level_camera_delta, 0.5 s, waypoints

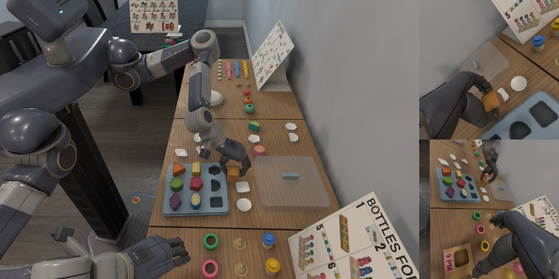R -125 546 186, 0 100 0, 68 0 73, 96, tips 15 -12 123, 21 106 124, 4 106 125, -13 107 122, -28 104 102. L 72 658 539, 0 100 0, -99 0 10, 37, tips 15 -21 124, 24 -73 126, 6 -74 125, -10 -42 56, -22 -42 51. Camera 759, -1 68 73, 100 2 0

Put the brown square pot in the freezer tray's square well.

L448507442500487500486t502484496i499510499m500508498r500501500l500500500
